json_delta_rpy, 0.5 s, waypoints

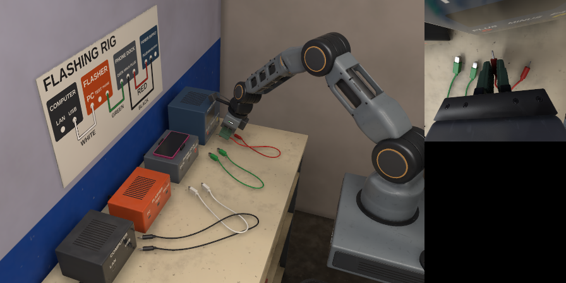R 595 -238 52, 38 0 -92, 1 -100 0, 10. Base. Camera 207 938 871, 29 -77 -57, -94 -35 0

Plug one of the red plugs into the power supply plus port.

{"arm": {"position": {"x": 23.9, "y": 1.9, "z": 0.3}, "rotation": {"roll": 0.2, "pitch": -0.4, "yaw": 0.0}, "grip": 0.00}}
